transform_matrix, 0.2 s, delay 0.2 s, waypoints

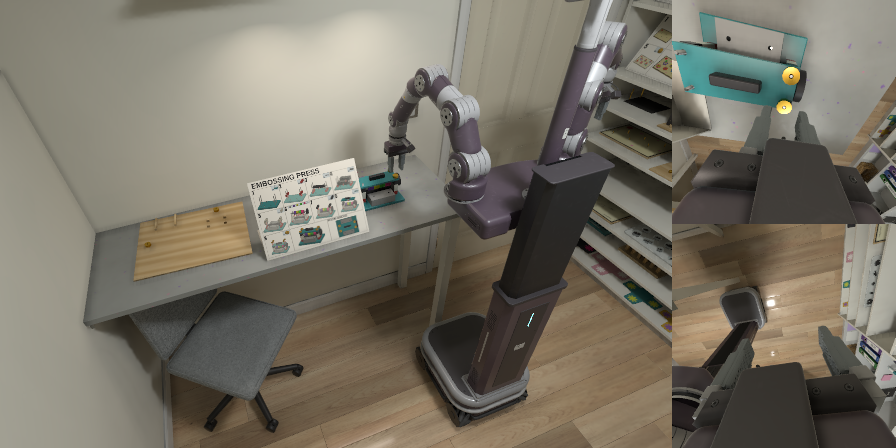R 230 -470 328, 0 0 -100, 0 -100 0, 94. L 467 231 151, 0 0 -100, 0 -100 0, 37. Base. Camera -843 915 1094, 73 -22 -65, -34 -94 -5
right matrix: 1.000 0.001 -0.001 0.230 0.001 -1.000 -0.005 -0.470 -0.001 0.005 -1.000 0.328; gripper: 0.094
left matrix: 1.000 -0.001 -0.005 0.467 -0.001 -1.000 0.004 0.231 -0.005 -0.004 -1.000 0.151; gripper: 0.037
base: 0.000 0.000 0.000

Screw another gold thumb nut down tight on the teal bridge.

right matrix: 1.000 0.000 -0.001 0.229 0.000 -1.000 0.000 -0.470 -0.001 0.000 -1.000 0.328
left matrix: 0.986 0.165 0.001 0.430 0.165 -0.986 -0.004 0.244 0.001 0.004 -1.000 0.191; gripper: 0.043
base: 0.000 -0.001 0.000
